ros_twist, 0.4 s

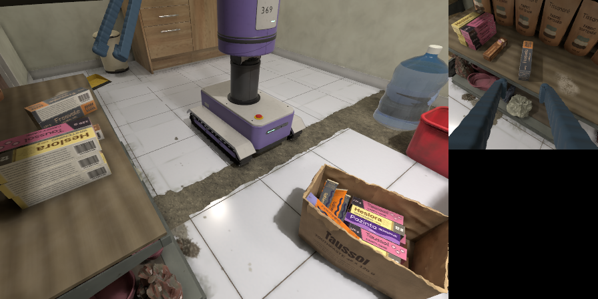R 56 -651 619, 25 -59 -77, -92 -40 0, 85. Camera 936 -778 825, -64 43 -63, 57 82 -1

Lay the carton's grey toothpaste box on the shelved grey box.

finished: true
